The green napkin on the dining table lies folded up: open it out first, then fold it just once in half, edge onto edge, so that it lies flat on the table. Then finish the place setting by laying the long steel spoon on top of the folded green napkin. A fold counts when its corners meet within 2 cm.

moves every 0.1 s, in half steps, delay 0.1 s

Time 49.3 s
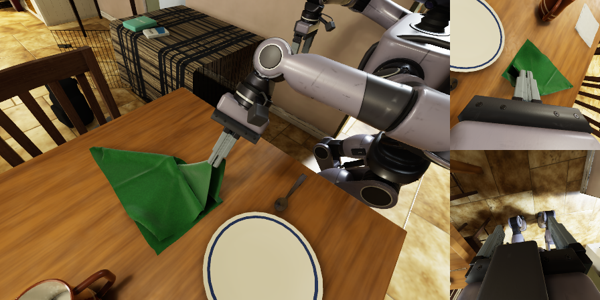C548 R586601474500600501569500572094e646555515 L505588325455582465412466533002e589547305

L569512561526478505500e526508490
L567524562530478502500e518516491
L565532563529478500500
L560540558528480490500
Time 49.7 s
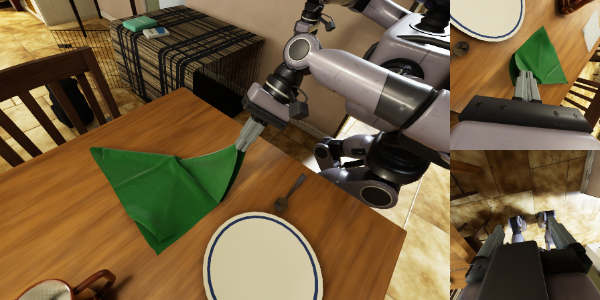C548 R586601474500600501569500572094e646555515 L519591337455585472411457511002e596548303

L553546554526482480500
L544552552525482476500
L541556551525484476500
L540558545523486477500
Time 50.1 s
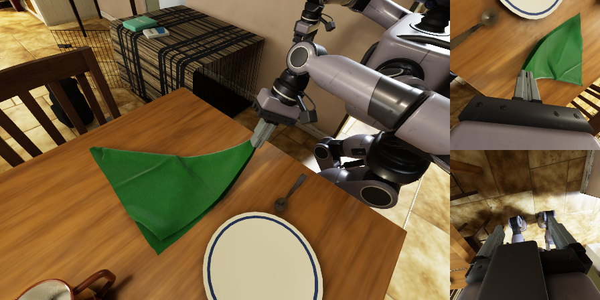C548 R586601474499600501569500572094e646555515 L530601348470594483406468491002e594550302

L536560540521486478500
L531562535515488479500
L525562530511490480500
L525562528511490480500
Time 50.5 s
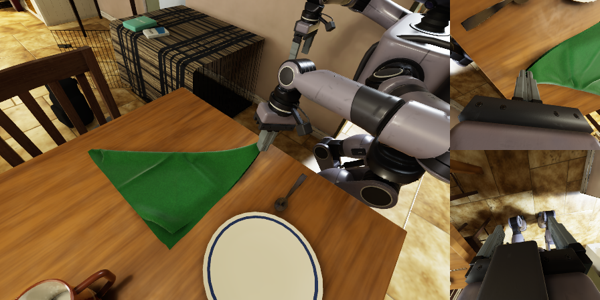C548 R586601474499600501569500572094e646555515 L537613356486599493403485479002e590552303

L522560525512490482500
L516550520508492485500
L512536513505494488500
L506518507
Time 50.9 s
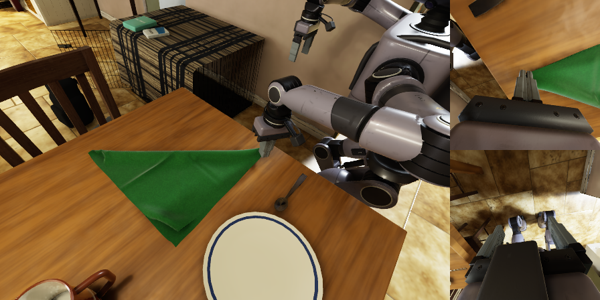C548 R586601474499600501569500572094e646555515 L541625361499600499404498472002e585553304

L503506503e498508499
hold
L500500500
hold
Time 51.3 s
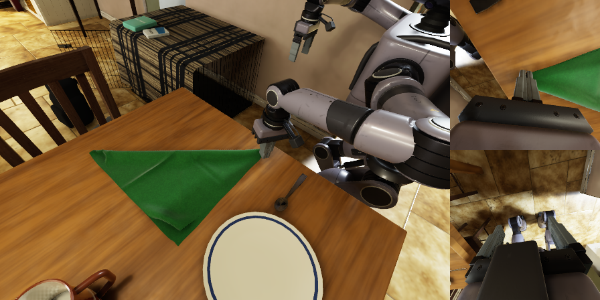C548 R586601474499600501569500572094e646555515 L542626362500600500404500472002e583555305

L499500498500500500522
hold
L500500500
hold
L500496500
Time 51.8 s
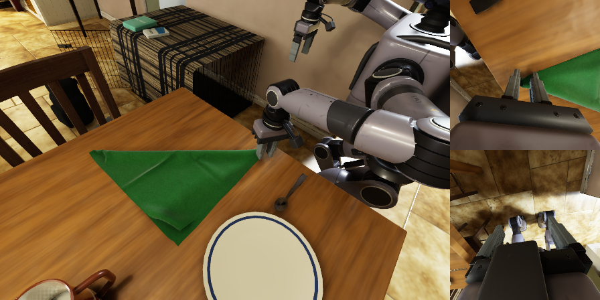C548 R586601474499600501569500572094e646555515 L542626362500600500404500472024e583555305

L500482500
L498464499
L492454492498506501500
L483456484496514501500
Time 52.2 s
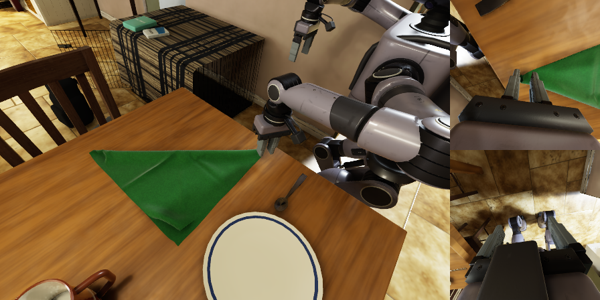C548 R586601474499600501569500572094e646555515 L542621362500600500404500472024e584554304

L474472474494524502500
L468488467493530504500
L462496463491534505500
L462498461488534503500
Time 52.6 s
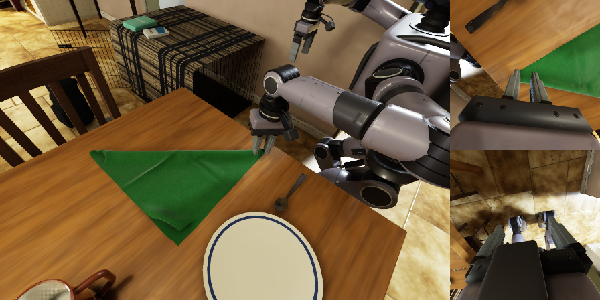C548 R586601474499600501569500572094e646555515 L536616356498600496401497490024e585554304

L460498461488534503500e496506499
L460498461491534505500e498508499
L461498463491536505500
L461498463489536505500
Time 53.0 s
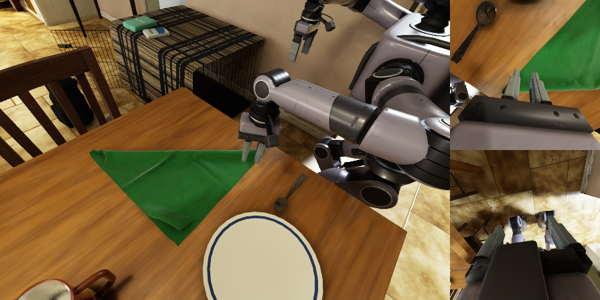C548 R586601474499600501569500572094e646555515 L527616348493599490401495515024e584554304

L462500461489534505500
L462500461491534505500
L462498461491534505500
L460498461488534503500
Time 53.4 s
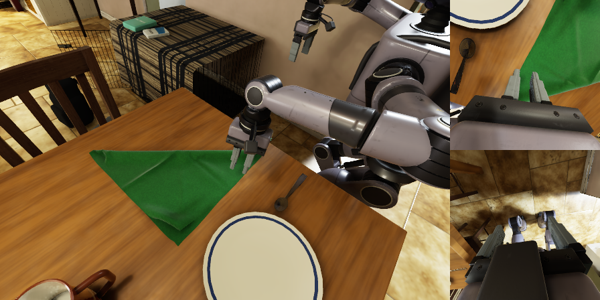C548 R586601474499600501569500572094e646555515 L519616340487598486409494540024e584554304

L460498461488534503500
L461498463491536505500
L462498461491536505500
L462498461489534505500e499510498
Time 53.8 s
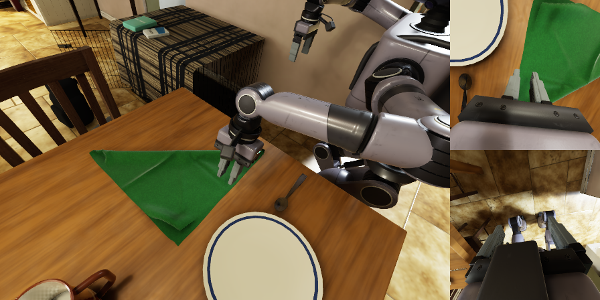C548 R586601474499600501569500572094e646555515 L511615332481597483422495563024e584554305

L460498461489534505500e499510498
L461498463491534505500
L461500463491534505500
L461504465491534507500
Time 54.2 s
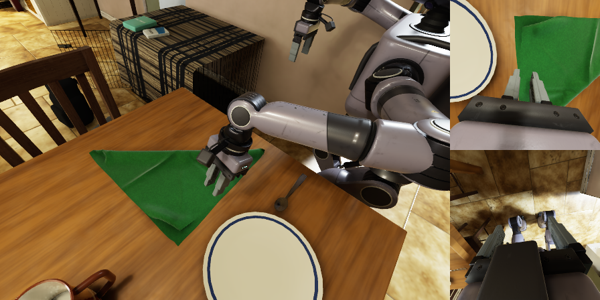C548 R586601474499600501569500572094e646555515 L502615324474595482440498580024e584555304

L462510467494534508500
L462512469496536507500
L463514471496536509500
L463514473496534509500
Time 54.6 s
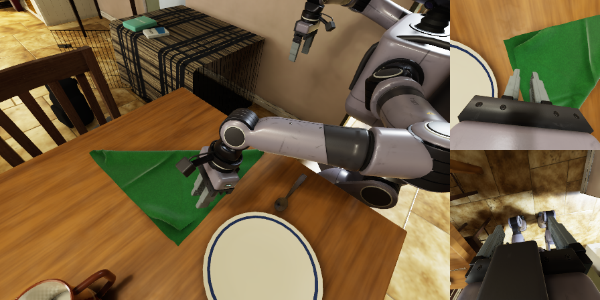C548 R586601474499600501569500572094e646555515 L494617317465593487463499593024e583556304

L463516473496534509500
L463516473496534509500
L468514476496528507500
L479508483497520505500
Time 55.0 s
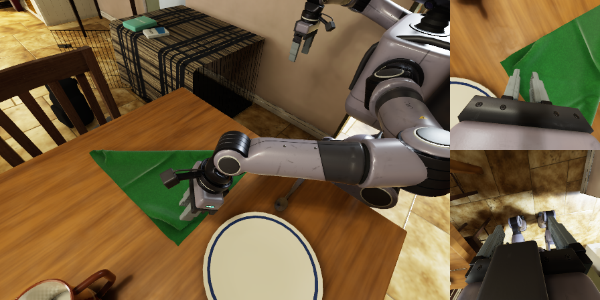C548 R586601474499600501569500572094e646555515 L486621311457590495487499599024e582559304

L490504493499512502500
hold
hold
hold
L500502500500490500500
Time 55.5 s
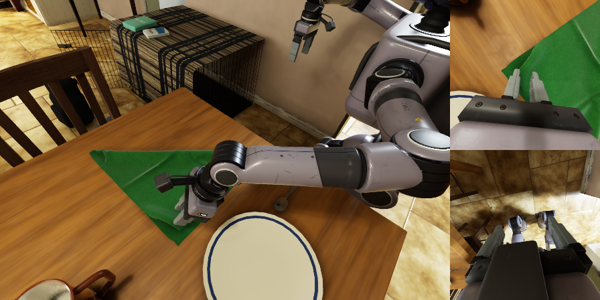C548 R586601474499600501569500572094e646555515 L484622310455589497494500600024e581561304

L501504502500482500500
L501504504501474502500
L503504503501468502500
L503506503500466500500e491500505
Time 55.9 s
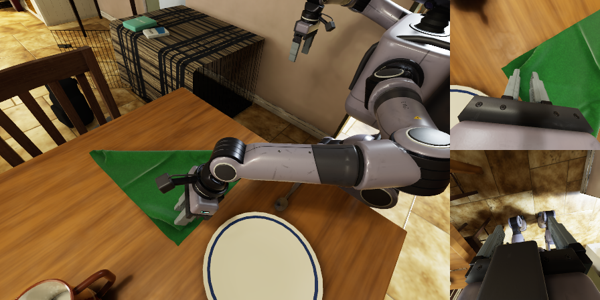C548 R586601474499600501569500572094e646555515 L485622310455589492483500598024e580560305

L504506505502466499500
L503506503502466499500
L505506503500466500500
L503506503500466500500
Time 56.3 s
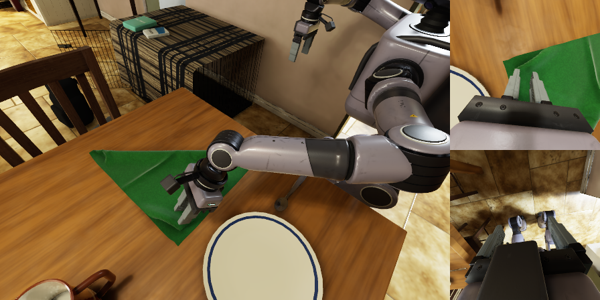C548 R586601474499600501569500572094e646555515 L485623311458589482459499591024e578559306

L503506503500466500500
L503506503500464500500
L503506503500466500500
L502506501500472500500
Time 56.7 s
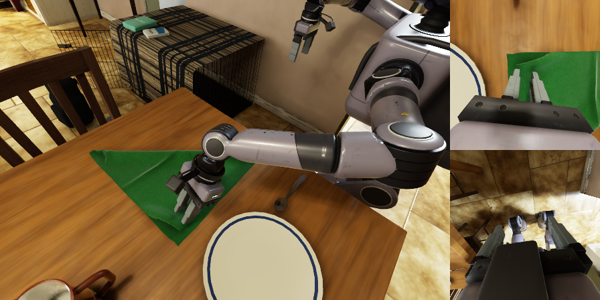C548 R586601474499600501569500572094e646555515 L486625312464589472437500578024e574560308

L502504501500480500500
hold
hold
hold
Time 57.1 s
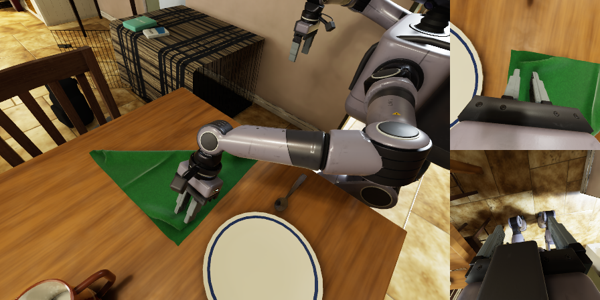C548 R586601474499600501569500572094e646555515 L487625312469589466426500567024e572561309

L500502500
L498504501499500498500
L498508501
L498510501
L500512500
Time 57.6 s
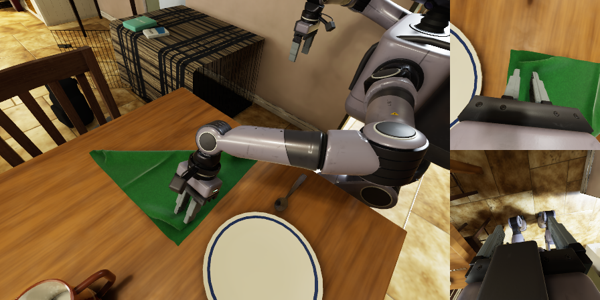C548 R586601474499600501569500572094e646555515 L486626312470589466426500567024e571562310

L500512500
L500512500
L500510500
L500500500
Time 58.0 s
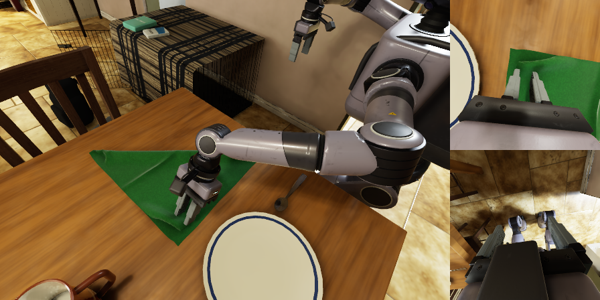C548 R586601474499600501569500572094e646555515 L486628312470589466426500567024e570562310

hold
hold
hold
hold
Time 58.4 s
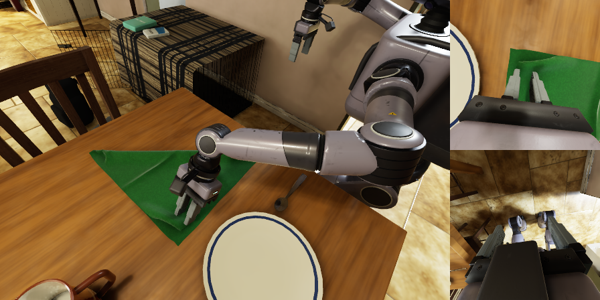C548 R586601474499600501569500572094e646555515 L486628312470589466426500567024e571562310

hold
L500504500
L500506500502500499490
L500506500502500499490
L500506500500500500490
hold
L501506502500500500493
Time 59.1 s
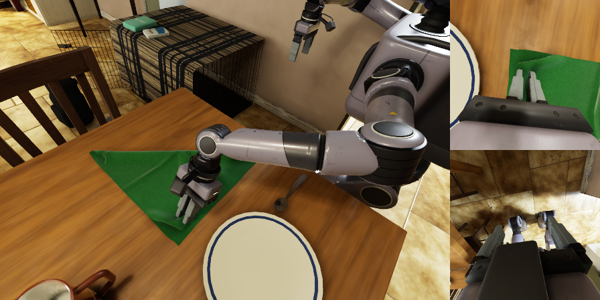C548 R586601474499600501569500572094e646555515 L486628312469589466426500567014e571562310

L501506502499500498493
L500506500501500498495
hold
hold
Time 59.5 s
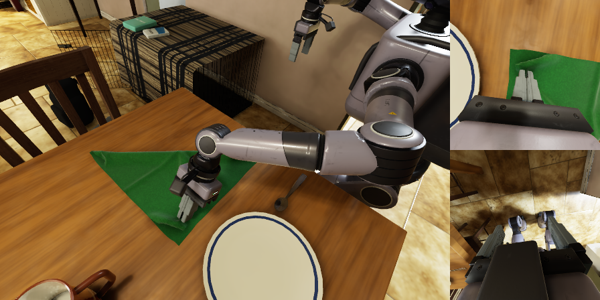C548 R586601474499600501569500572094e646555515 L486628312470589466426500567003e570562310

L500506500500500500500
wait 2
L501496502
L502484506
L502470508
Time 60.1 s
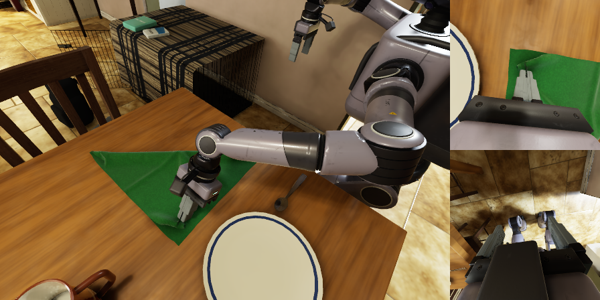C548 R586601474499600501569500572094e646555515 L486628312470589466426500567002e571562310

L502460508
L502458508
L502460508
L502466508
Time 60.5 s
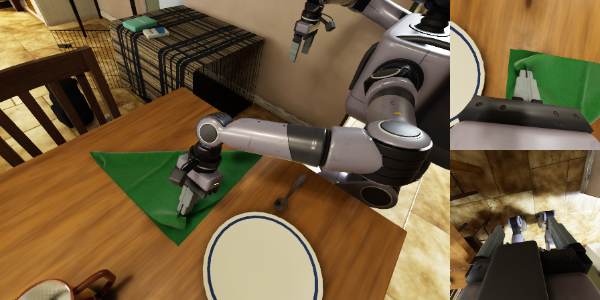C548 R586601474500600501569500572094e646555515 L487621314470589467426500567002e572561309

L502476506
L501488504
hold
hold
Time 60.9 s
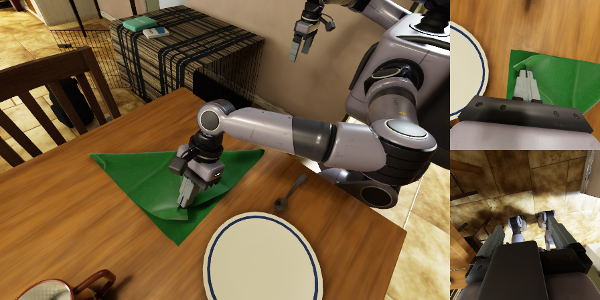C548 R586601474499600501569500572094e646555514 L487615315470589466426500567002e572560309

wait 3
L498516501502502499500
L499530502503502497500
L503540512
L508540521503500497500
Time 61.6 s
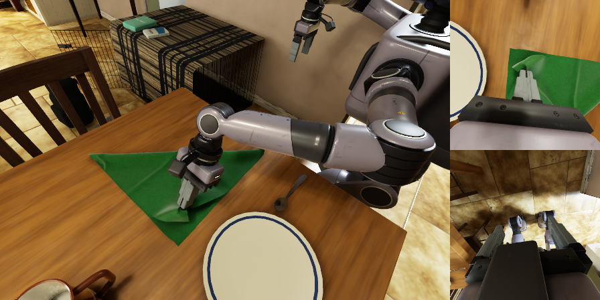C548 R586601474499600501569500572094e646555515 L487618315470590468426500568002e572560309

L514534527
L514526529503500497500
L513518525
L509512518
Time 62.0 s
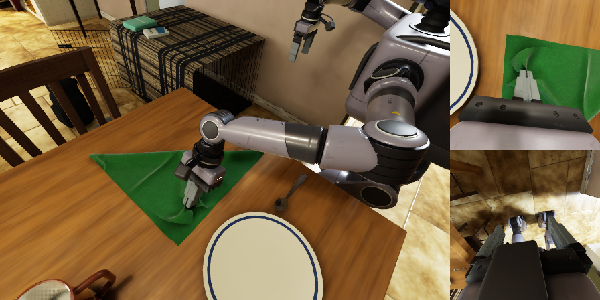C548 R586601474499600501569500572094e646555515 L489625320472591469426500568002e571561310

L505506509
L501502504
hold
hold
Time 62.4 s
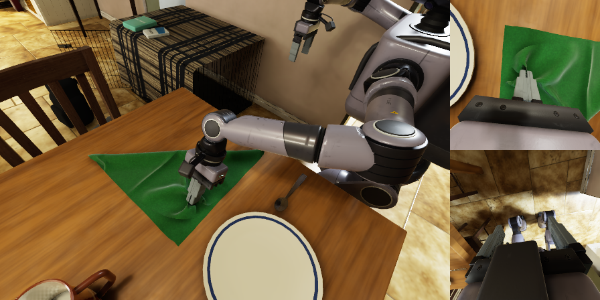C548 R586601474499600501569500572094e646555515 L491627323473591470426500568002e570561310

L500500500500500500522
hold
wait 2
L500498500
L499484496
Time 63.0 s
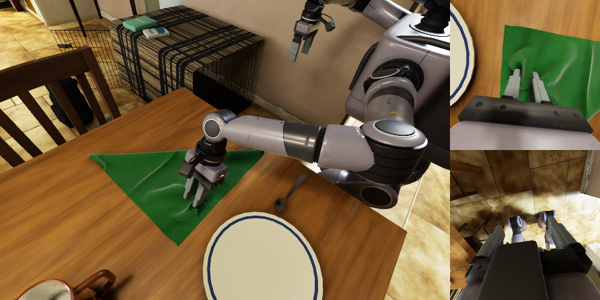C548 R586601474499600501569500572094e646555515 L491627323473591470426500568024e570561310

L497468490
L495472474495500505500
L492488465494500508500e510500493
L495498474495500505500
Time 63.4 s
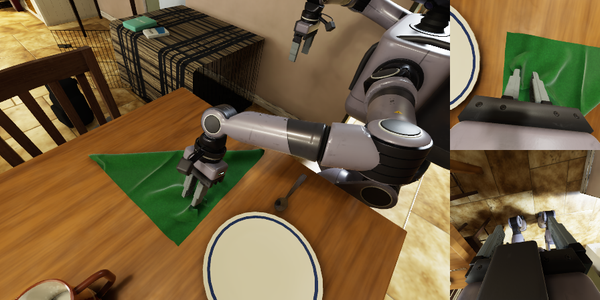C548 R586601474499600501569500572094e646555515 L490622320471591469426500568024e572560309

L495500491
L499500498
hold
L500500500500498500500
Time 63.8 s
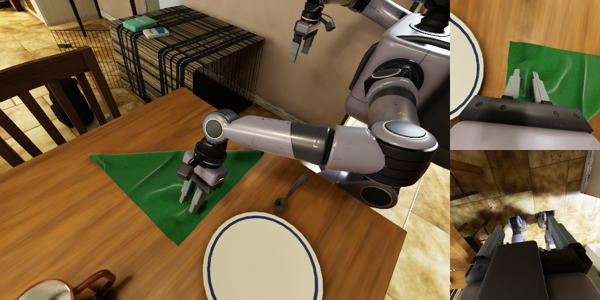C548 R586601474499600501569500572094e646555515 L489622317469589467426499568024e573560309

L499500498500490500500
L498502494498482501500
L497504490498474501500
L499504488499468498500
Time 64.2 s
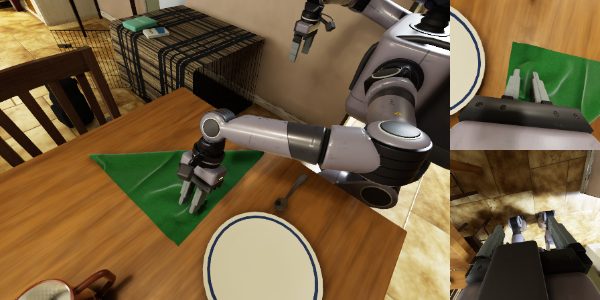C548 R586601474499600501569500572094e646555515 L489623316472589464421500561024e571561309

L498502486499466498500
L498502486498466501500
L498504486498466501500
L498504486500466500500
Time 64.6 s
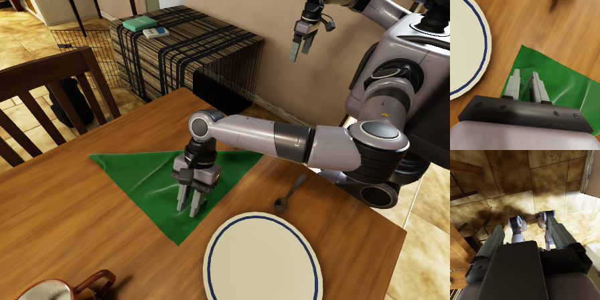C548 R586601474499600501569500572094e646555515 L489623313482588457408501539024e567564312

L496504487500466500500
L498504486498466501500
L499502490498472501500
L500502492500480500500
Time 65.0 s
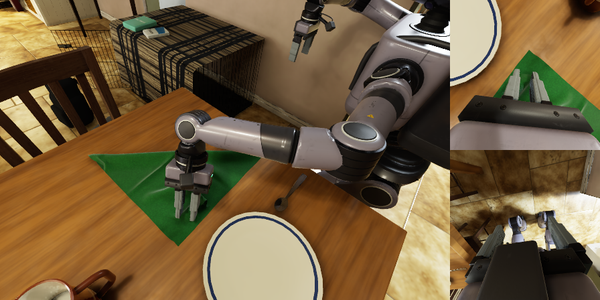C548 R586601474499600501569500572094e646555515 L488624310493588453401501516024e562567316

L499500496500490500500
hold
hold
hold
L500502500
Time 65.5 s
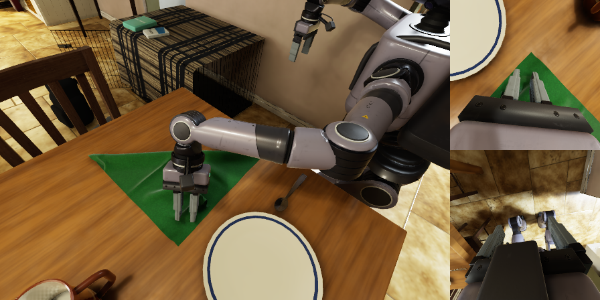C548 R586601474499600501569500572094e646555515 L488624310496588453400501509024e560569317

L498506499
L498510499
L498512501
L500512500
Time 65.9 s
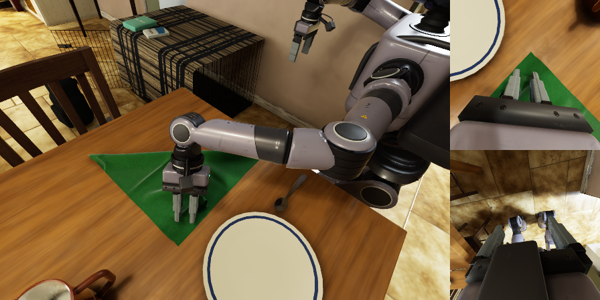C548 R586601474499600501569500572094e646555515 L488625310496588453400501510024e560569317

L500512500
L500512500
L500512500
L500512500
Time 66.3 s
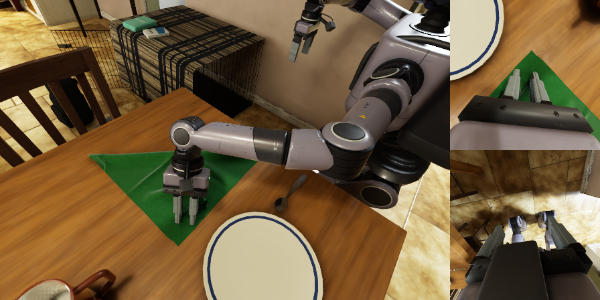C548 R586601474499600501569500572094e646555515 L487628310496588453400501510024e560570318

L500500500
hold
hold
hold
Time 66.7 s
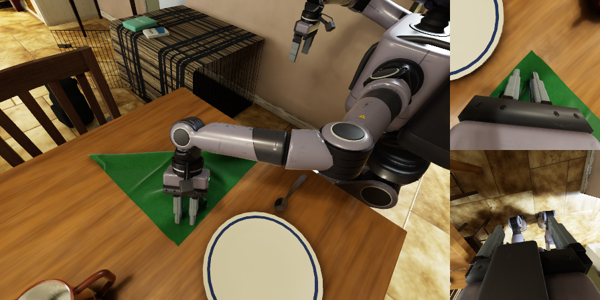C548 R586601474499600501569500572094e646555515 L488628310496588453400501510024e559570318

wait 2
L500504500
L500506500500498500490
L500506500500500500490
L500506500500500500490
hold
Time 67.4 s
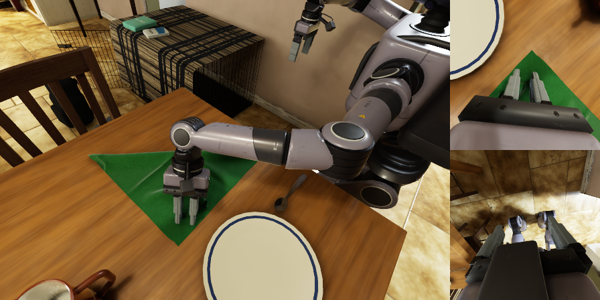C548 R586601474499600501569500572094e646555515 L488628310496588453400500509024e559570318

hold
hold
L498506501500500500493
L498506501500500500493
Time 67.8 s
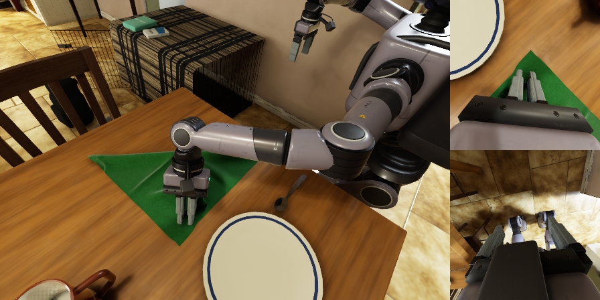C548 R586601474499600501569500572094e646555515 L488628310496588453400500509005e559570318

hold
L500506500500502500495
hold
hold
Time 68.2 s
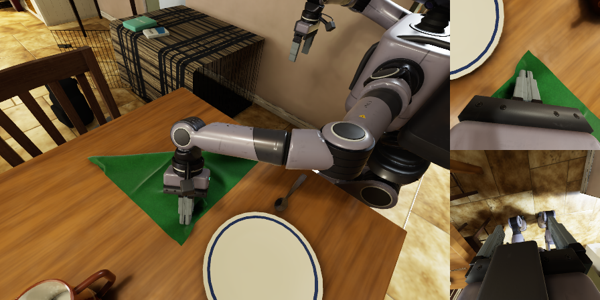C548 R586601474499600501569500572094e646555515 L487628310495588453400500509002e559570318

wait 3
L498486509501504498500
L497464519501510498500
L494438529500516500500
L493422533498518501500
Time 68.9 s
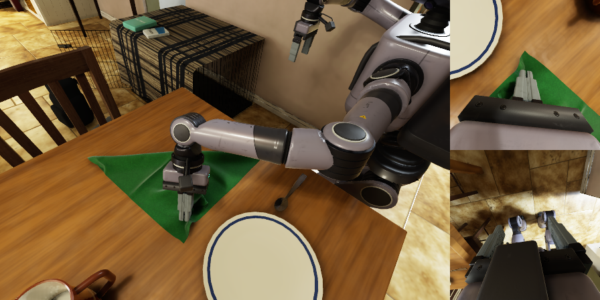C548 R586601474500600501569500572094e646555515 L487625312495588454401501513002e560569317

L492418538499520498500
L492422538499520498500
L494434531500516500500
L496454522500512500500
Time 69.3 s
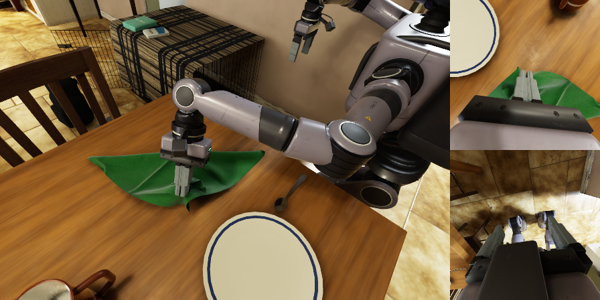C548 R586601474500600501569500572094e646555514 L485608319488588454404501526002e559569318

L497476511
hold
hold
hold
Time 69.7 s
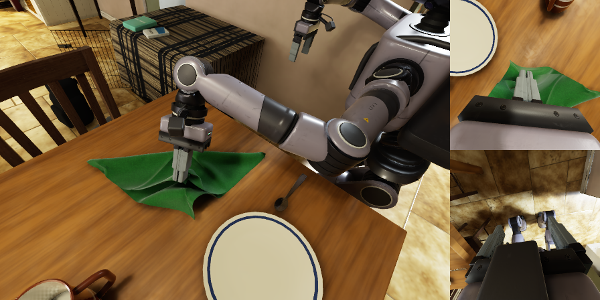C548 R586601474499600501569500572094e646555514 L485602322486588455405501532002e558570319

hold
hold
L500500500
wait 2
L496484516499508504500
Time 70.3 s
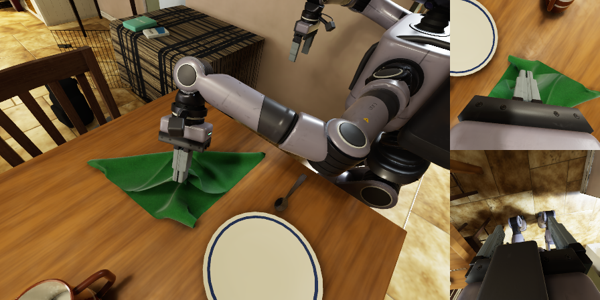C548 R586601474499600501569500572094e646555515 L485602322486588455405501531002e558570319

L495468533496518509500
L493452548494524514500
L489444555492528517500
L488440560492532517500
